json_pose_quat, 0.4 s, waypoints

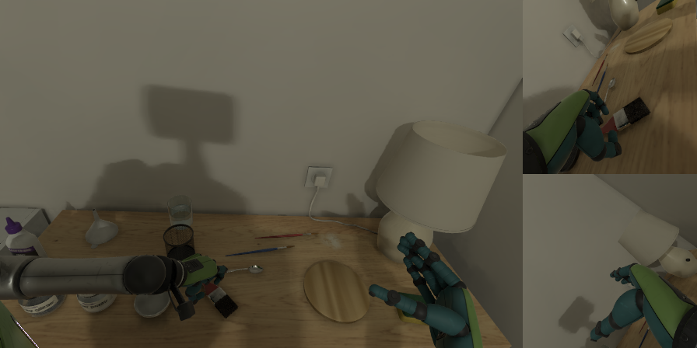R 499 -122 350, -2 98 17, 99 0 14, 96, tips 15 -12 123, 21 106 124, 4 106 125, -13 107 122, -28 104 102. L 387 201 32, 14 0 -99, -99 -1 -14, 19, tips 17 -23 107, 17 -71 108, 6 -43 75, -10 -40 67, -22 -39 59. Camera 162 -132 662, 63 55 -55, 69 -72 8
{"right": {"position": [0.499, -0.122, 0.350], "rotation": [0.507, -0.415, -0.491, -0.574], "gripper": 0.096, "thumb": [0.015, -0.012, 0.123], "index": [0.021, 0.106, 0.124], "middle": [0.004, 0.106, 0.125], "ring": [-0.013, 0.107, 0.122], "little": [-0.028, 0.104, 0.102]}, "left": {"position": [0.387, 0.201, 0.032], "rotation": [0.051, -0.707, 0.703, -0.051], "gripper": 0.019, "thumb": [0.017, -0.023, 0.107], "index": [0.017, -0.071, 0.108], "middle": [0.006, -0.043, 0.075], "ring": [-0.010, -0.040, 0.067], "little": [-0.022, -0.039, 0.059]}}

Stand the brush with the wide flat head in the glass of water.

{"left": {"position": [0.399, 0.259, 0.033], "rotation": [0.122, -0.696, 0.708, -0.025], "ring": [-0.010, -0.041, 0.066], "little": [-0.021, -0.039, 0.059]}}
